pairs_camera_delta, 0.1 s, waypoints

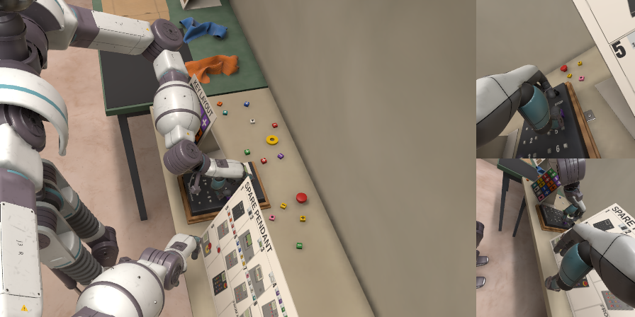R -153 298 1370, 1 63 78, 37 -73 58, 70, tips 21 13 153, 30 103 155, 6 104 155. L -10 106 1599, 16 62 77, -93 36 -9, 11, tips 25 -36 133, 26 -80 135, 9 -55 93. Base. Camera 2094, 1 -67 -74

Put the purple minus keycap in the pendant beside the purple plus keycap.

R: position x=+0 y=+0 z=-1 rotation rx=+0.1 ry=-0.3 rz=+0.3 thumb thumb_x=+0 thumb_y=+0 thumb_z=+0 index index_x=+0 index_y=+0 index_z=+0 middle middle_x=+0 middle_y=+0 middle_z=+0 | L: position x=+1 y=-1 z=-2 rotation rx=+0.6 ry=+0.0 rz=+0.0 grip=+1 thumb thumb_x=+0 thumb_y=+0 thumb_z=+0 index index_x=+0 index_y=+0 index_z=+0 middle middle_x=+0 middle_y=+0 middle_z=+0
